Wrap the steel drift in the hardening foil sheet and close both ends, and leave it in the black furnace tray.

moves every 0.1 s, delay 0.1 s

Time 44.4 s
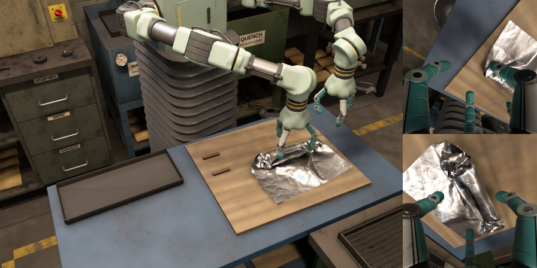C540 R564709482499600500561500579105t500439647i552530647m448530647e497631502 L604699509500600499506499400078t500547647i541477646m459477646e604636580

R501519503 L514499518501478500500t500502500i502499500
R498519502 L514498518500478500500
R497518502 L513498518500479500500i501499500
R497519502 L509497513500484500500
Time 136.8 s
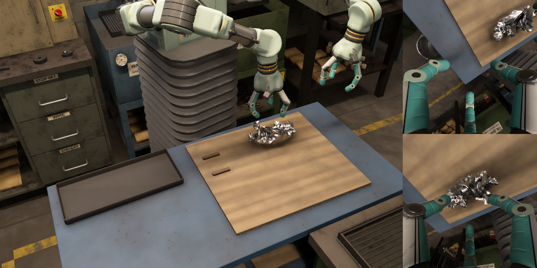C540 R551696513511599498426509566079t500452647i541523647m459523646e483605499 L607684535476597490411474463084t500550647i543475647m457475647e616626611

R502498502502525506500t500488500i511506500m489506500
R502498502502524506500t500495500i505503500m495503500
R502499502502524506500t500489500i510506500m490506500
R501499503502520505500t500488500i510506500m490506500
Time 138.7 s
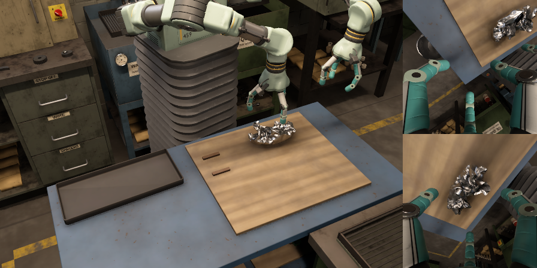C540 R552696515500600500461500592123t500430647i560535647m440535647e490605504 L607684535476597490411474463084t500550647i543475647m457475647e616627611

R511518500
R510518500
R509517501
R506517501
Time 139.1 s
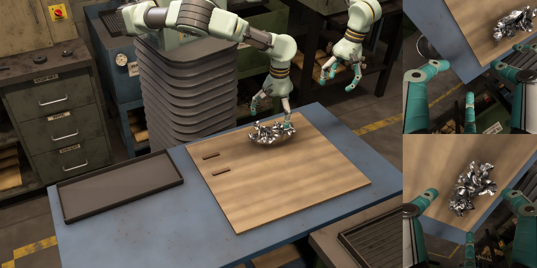C540 R556701514500600500461500592123t500430647i560535647m440535647e494610505 L607684535476597490411474463084t500550647i543475647m457475647e616627611

R504516501
R502516501
R501515501
R499516501
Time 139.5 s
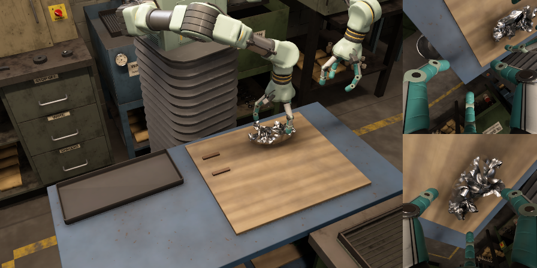C540 R558706515500600500461500592123t500430647i560535647m440535647e496614505 L607684535476597490411474463084t500550647i543475647m457475647e616627611

R499516501
R498515501
R498515501
R498515501
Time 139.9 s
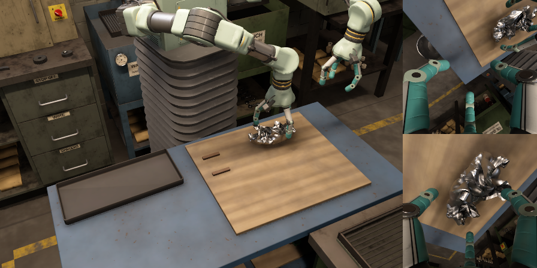C540 R558712515500600500461500592123t500430647i560535647m440535647e497618505 L607684535476597490411474463084t500550647i543475647m457475647e616627611

R499515500
R499513500
R498512500
R497511500
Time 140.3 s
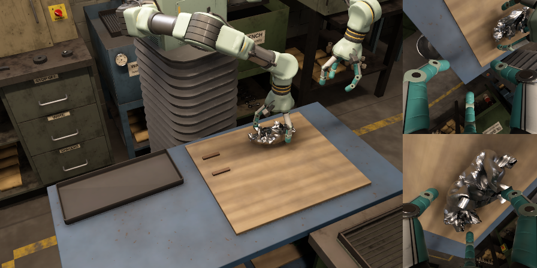C540 R558716515500600500461500592123t500430647i560535647m440535647e498621505 L607684535476597490411474463084t500550647i543475647m457475647e616627611

R497509500
R497508500
R498507500
R498506501
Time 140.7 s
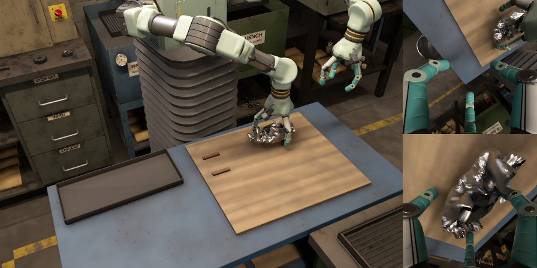C540 R558720514500600500461500592123t500430647i560535647m440535647e499623505 L607684535476597490411474463084t500550647i543475647m457475647e616627611

Rt500504500i497498500m503498500
Rt500507500i493496501m508496501
R497500501t500504500i498499500m502499500
R496499501t500503500i497498500m503498500
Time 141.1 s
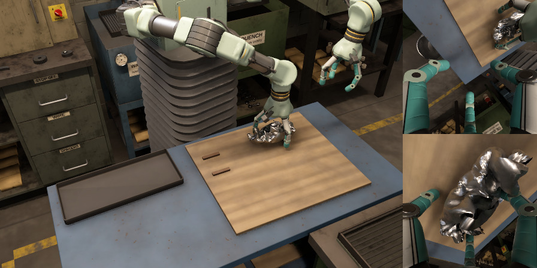C540 R558722515500600500461500592114t500435647i556532647m444532647e499625505 L607684535476597490411474463084t500550647i543475647m457475647e616627611

R494499501t500505500i497499500m503498500
R493498501t500502500i497498500m503498500
R493498502t500505500i494496500m503498500
R492498502t500508500i497498500m503498500
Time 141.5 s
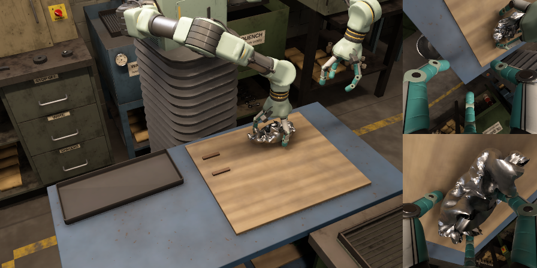C540 R557722515500600500461500592108t500438647i554531647m447531647e498624504 L607684535476597490411474463084t500550647i543475647m457475647e616627611

R492498502t500509500i494497500m507496500
R491499501t500508500i496498500m508495500
R491499501t500506500i493496500m506497500
R491500501t500505500i492495500m504498500
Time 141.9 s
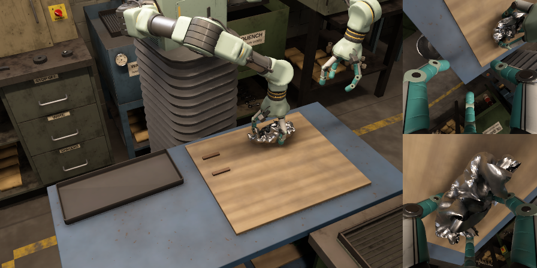C540 R555722515500600499461500592092t500448647i548528647m453527647e497623504 L607684535476597490411474463084t500550647i543475647m457475647e616627611

R492499501t500505500m507496500
R494499501m504498500
R495498501t500504500i496498500m507496500
R496498500t500505500i495498500
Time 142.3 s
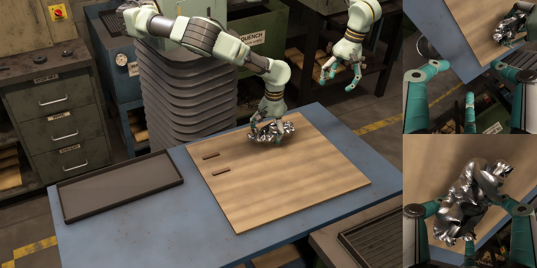C540 R553722515500600500461500592078t500454647i541523647m459523647e496623503 L607684535476597490411474463084t500550647i543475647m457475647e616627611

R496498499t500505500i492496500m505497500
R497498498t500505500i495497500m505497500
R497498498t500506500i495497500m505497500
R498498498t500506500i495497500m505497500
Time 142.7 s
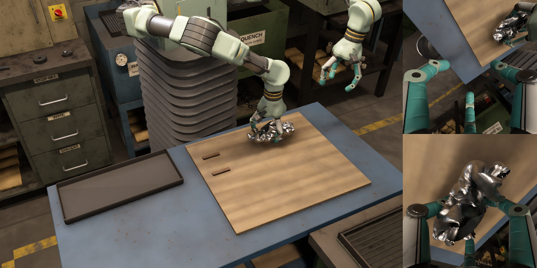C540 R552722515500600500461500592065t500459647i535520647m465520647e495622502 L607684535476597490411474463084t500550647i543475647m457475647e616627611

R498498498t500506500i495497500m505497500
R498499498t500507499i492495498m508495498
R498499499t500516495i480488492m520488492
Rt500521492i475485488m525486488
